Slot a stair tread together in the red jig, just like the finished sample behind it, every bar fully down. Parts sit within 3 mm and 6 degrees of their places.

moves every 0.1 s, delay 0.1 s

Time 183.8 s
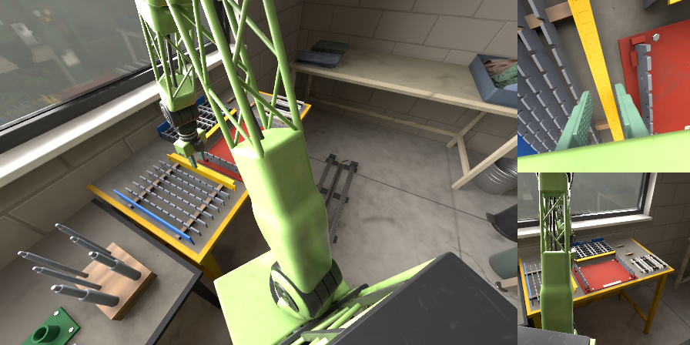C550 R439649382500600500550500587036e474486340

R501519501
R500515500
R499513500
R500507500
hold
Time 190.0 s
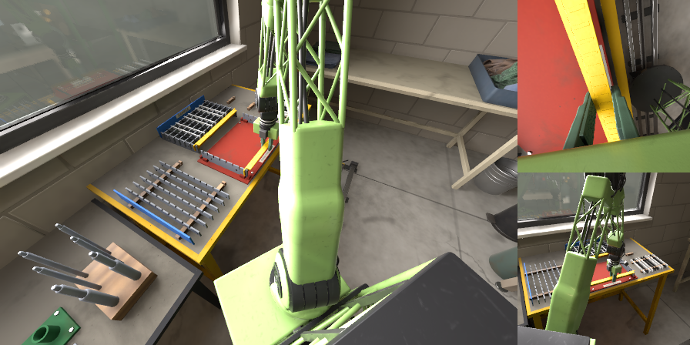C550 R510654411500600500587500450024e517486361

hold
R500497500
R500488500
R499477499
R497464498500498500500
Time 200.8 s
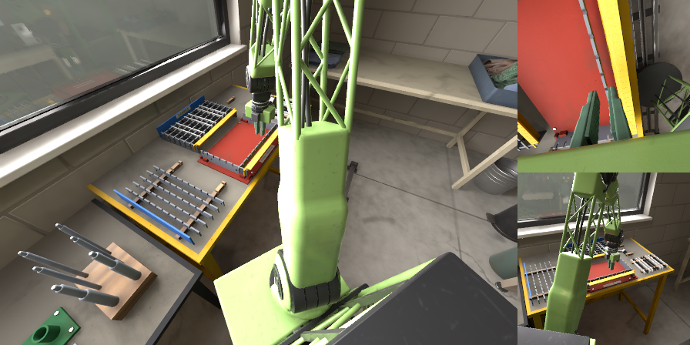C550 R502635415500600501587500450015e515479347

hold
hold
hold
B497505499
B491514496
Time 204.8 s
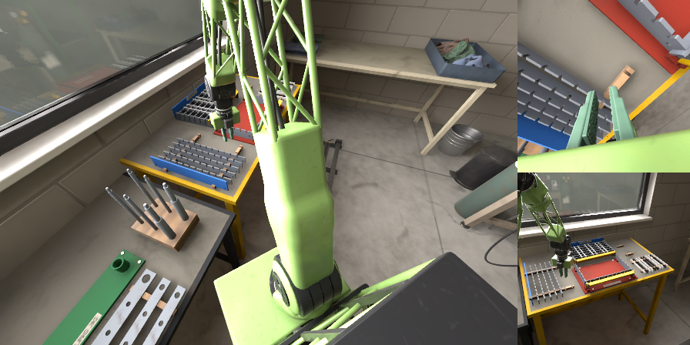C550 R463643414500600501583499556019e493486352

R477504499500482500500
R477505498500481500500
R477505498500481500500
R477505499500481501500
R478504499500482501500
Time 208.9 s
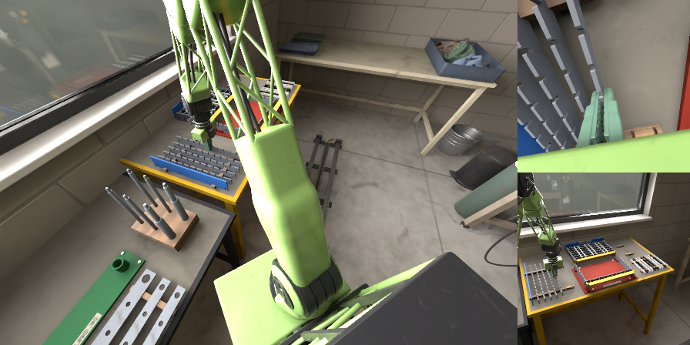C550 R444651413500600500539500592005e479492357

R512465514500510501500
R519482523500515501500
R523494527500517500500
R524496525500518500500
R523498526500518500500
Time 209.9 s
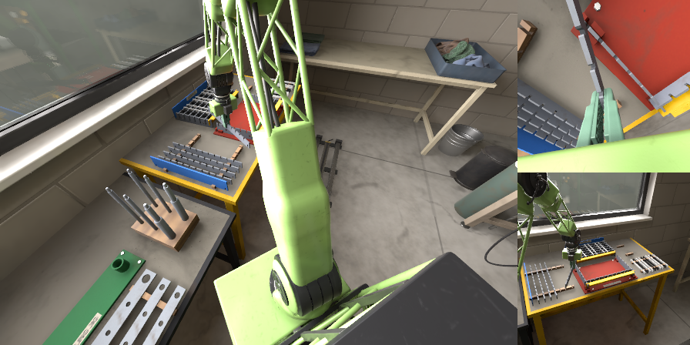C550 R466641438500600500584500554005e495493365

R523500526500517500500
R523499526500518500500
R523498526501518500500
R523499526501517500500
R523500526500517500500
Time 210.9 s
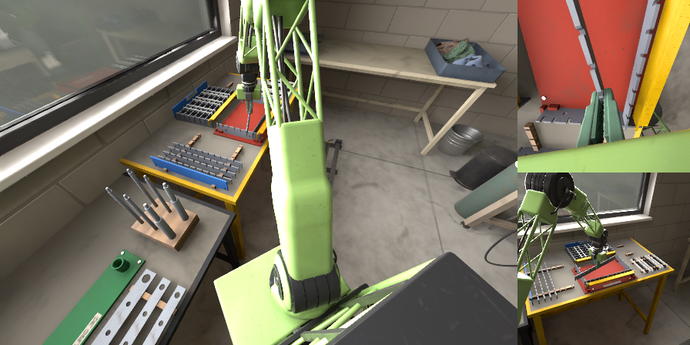C550 R494641468500600500599500483005e510502382

R521500523501515499500
R518503520500513499500
R512505514500510500500
R507506508500505500500
R503504504500502500500
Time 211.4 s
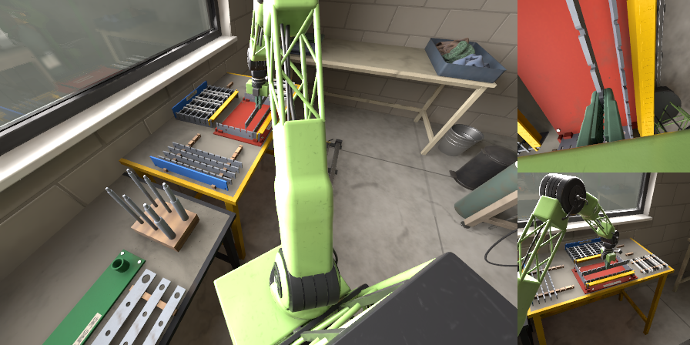C550 R502643477500600500593500463005e514507389

hold
hold
hold
R500504499
R500508499
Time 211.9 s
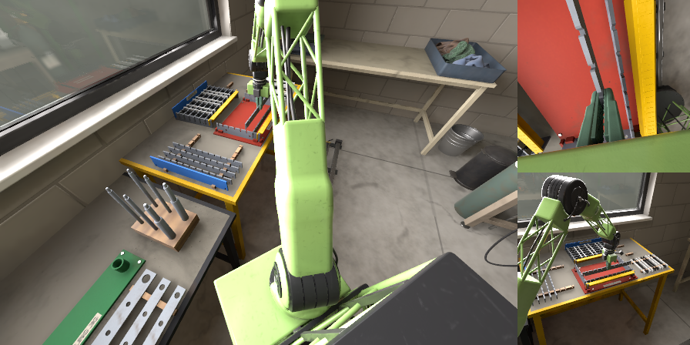C550 R503645478500600500592500462005e514507390

R500510500
R500509500
R500509500
R500510500
R500510500
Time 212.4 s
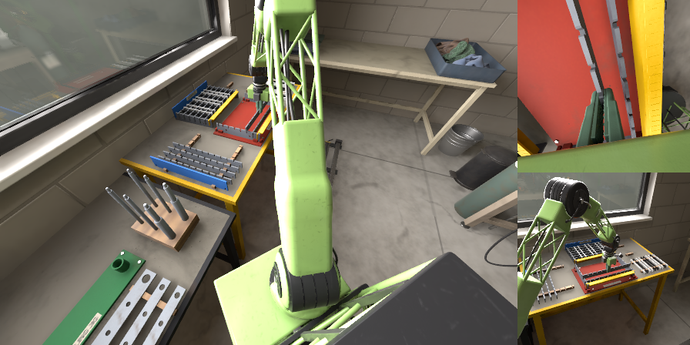C550 R503651478500600500592500462005e514510393

R500509500
R500508500
R500506500
R500502500
hold
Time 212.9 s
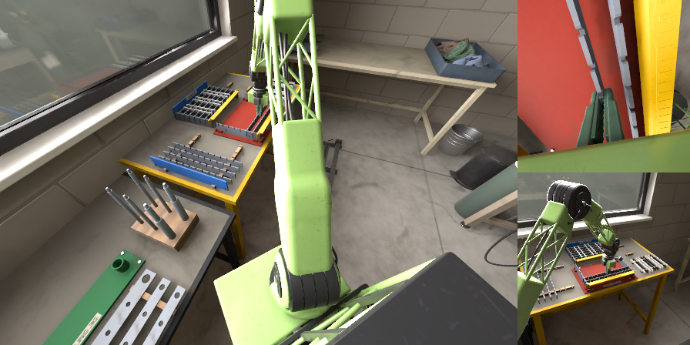C550 R503655478500600500592500462005e514512395

hold
R500501500501500500510
R500500500501500500509
hold
R500497500
R500487500
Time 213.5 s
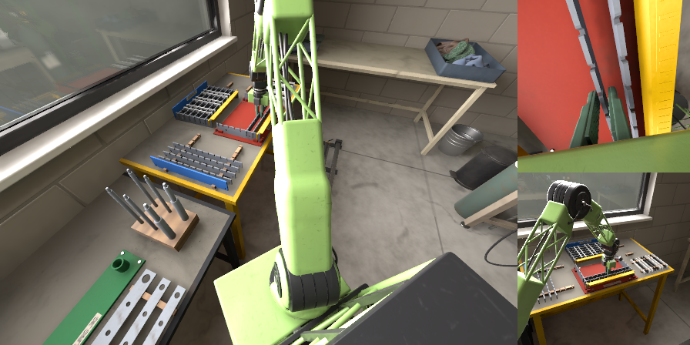C550 R503655478500600500592500462015e514511394

R498477498500499500504
R492471490500494500500
R485473482500489500500
R479482475500485500500
R475494472500482500500
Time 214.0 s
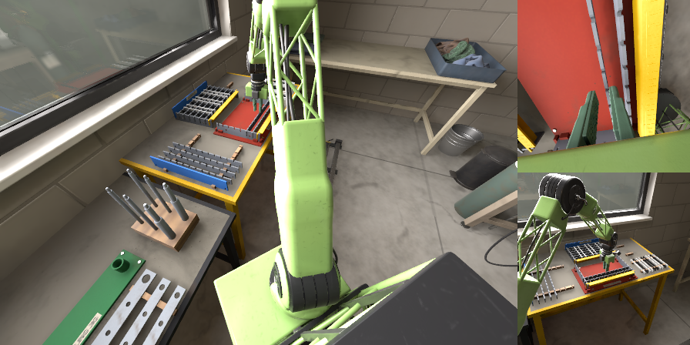C550 R497642471500600501597500476019e511503384

R474500470499481500500
R474501469499481500500
R475501469500482500500
R474502469500482500500
R474501470500481500500
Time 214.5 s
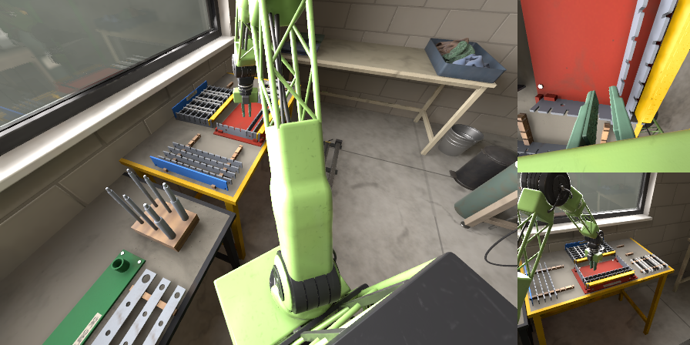C550 R484642455500600501600500509019e503497374

R474501470499481500500
R475501469499481500500
R475502470500482500500
R475501469500482500500
R474501469499481500500
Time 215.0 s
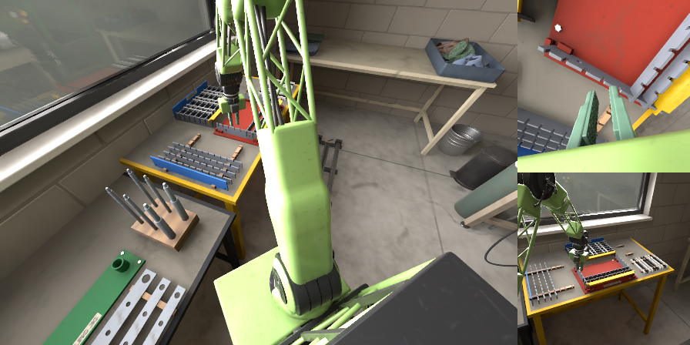C550 R468643437500600501588499547019e495492365

R474502470499481500500
R474502470500481500500
R474501469500482500500
R474501469500482500500
R475502470500481500500
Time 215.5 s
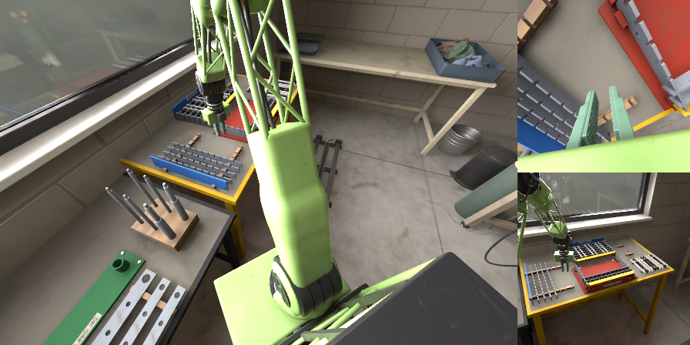C550 R453644420501600501566499575019e486490356

R475502470499481500500
R477503473499484501500
R480505477500486501500
R486507483500490500500
R491508489499494500500
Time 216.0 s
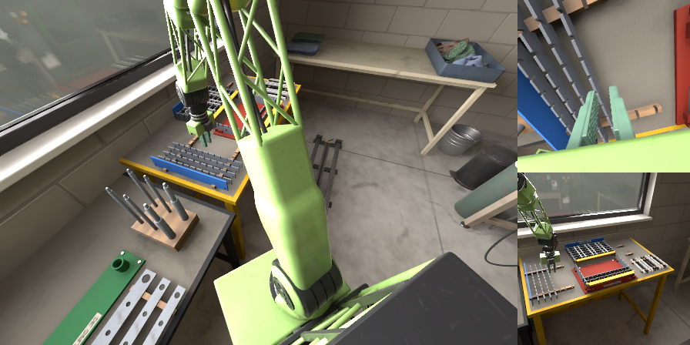C550 R441646406500600501541499591019e479489350

R497505496499497500500
hold
R500500500
hold
R500502500
R500509500
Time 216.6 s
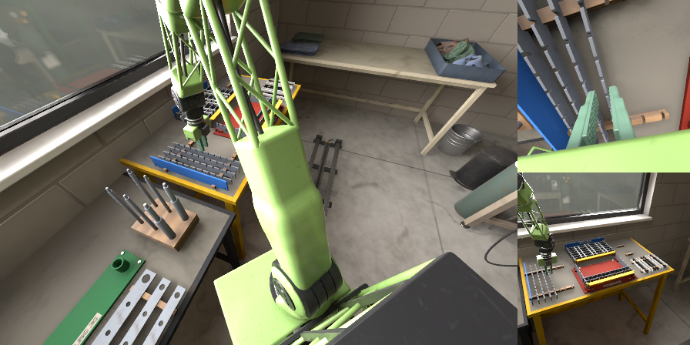C550 R440648405500600500539500592019e477489351

R500517501
R500521501
R500519501
R500517500
R500514500
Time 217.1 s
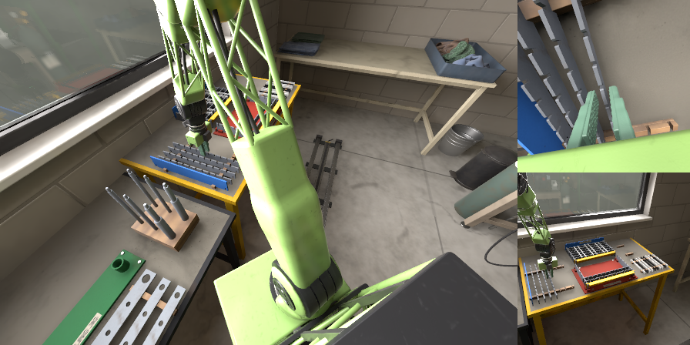C550 R440657406500600500539500592019e473495357

R501507499
R501502500
R500500500
R499500500500500500481
R500500500
hold
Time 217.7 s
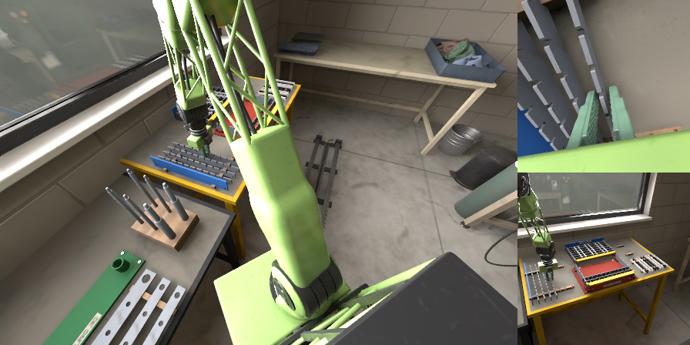C550 R440660405500600500539500592019e472496359

hold
hold
hold
hold
hold
hold
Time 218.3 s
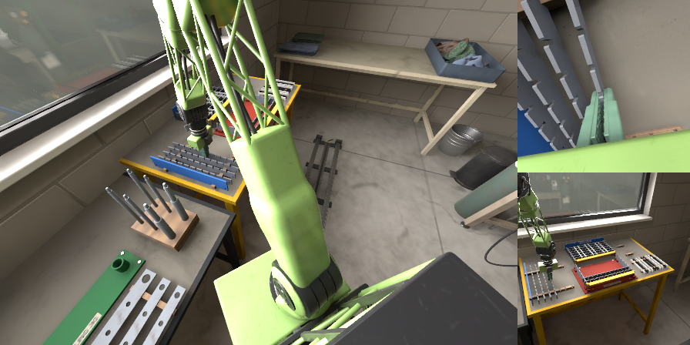C550 R440660405500600500539500592005e472496359

hold
hold
hold
R500489500
R500477500
R502462502501501500500
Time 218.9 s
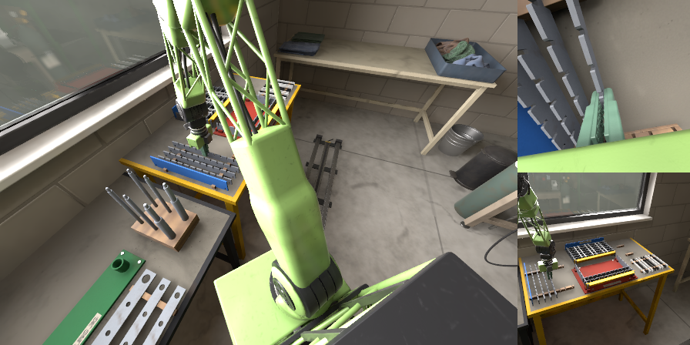C550 R440655405500600500539500592005e474493356

R504456506500504500500
R511465516500509501500
R518482527500515501500
R521493531500518500500
R522497530500518500500
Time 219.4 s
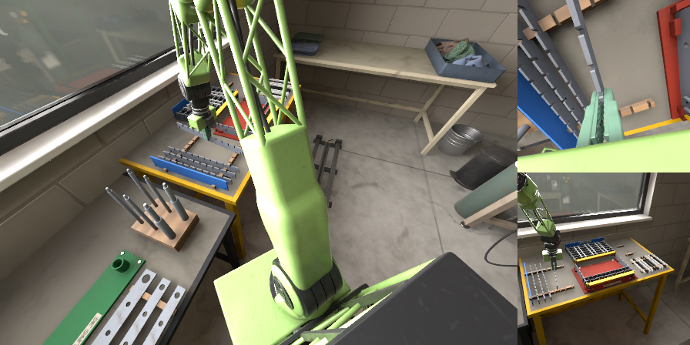C550 R449641417500600500561500580005e485488352

R522499531500517500500
R522500531500517500500
R521499530501518500500
R521499530501518499500
R521499531500517499500
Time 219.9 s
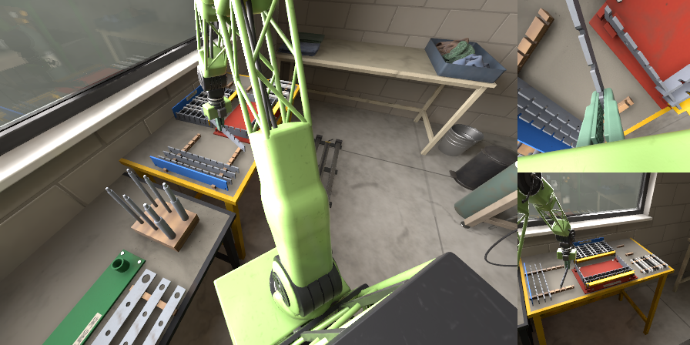C550 R461641434500600500584500554005e491491362

R521499530500517500500
R522499530501518500500
R522499530501518500500
R521499530500517500500
R521498530500517500500
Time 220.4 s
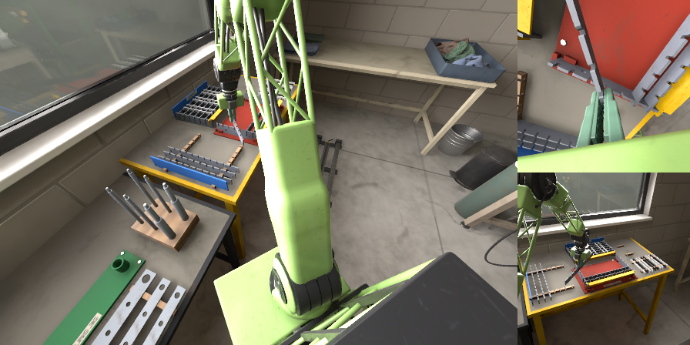C550 R474641451500600500598500522005e498496372

R521499531500518500500
R522499531501518500500
R522499530501517500500
R521499530500517500500
R521499530500517500500
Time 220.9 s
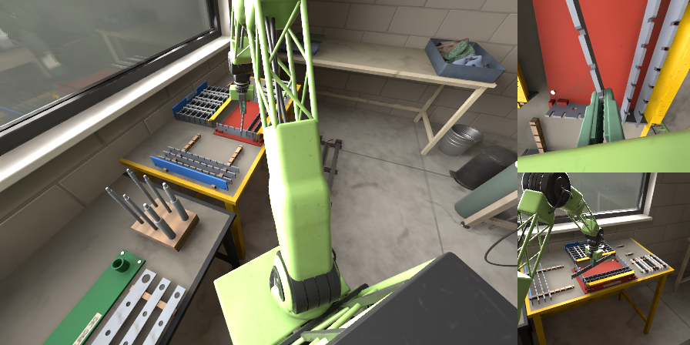C550 R485641466500600500600500490005e504502381

R521499529501517500500
R519501527501516500500
R516503523500513500500
R512505516500509500500
R507507510500505500500
